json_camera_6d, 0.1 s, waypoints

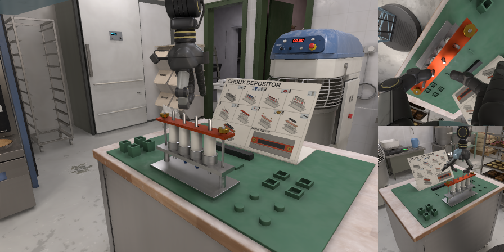R -4 -62 704, 3 94 33, 18 -33 93, 39, tips 0 -32 158, 30 125 157, 0 30 160, -30 125 156. Camera 1277, -2 -96 -28
{"arm": {"position": [-0.004, -0.062, 0.704], "rotation": [-0.983, -0.028, 0.180, 0.179, -0.328, 0.927], "gripper": 0.039, "thumb": [0.000, -0.032, 0.158], "index": [0.030, 0.125, 0.157], "middle": [0.000, 0.030, 0.160], "ring": [-0.030, 0.125, 0.156]}}

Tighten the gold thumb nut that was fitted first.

{"arm": {"position": [-0.028, -0.067, 0.728], "rotation": [-1.000, 0.009, 0.028, 0.023, -0.334, 0.942], "gripper": 0.039, "thumb": [0.000, -0.032, 0.158], "index": [0.030, 0.124, 0.158], "middle": [0.000, 0.030, 0.160], "ring": [-0.030, 0.125, 0.157]}}
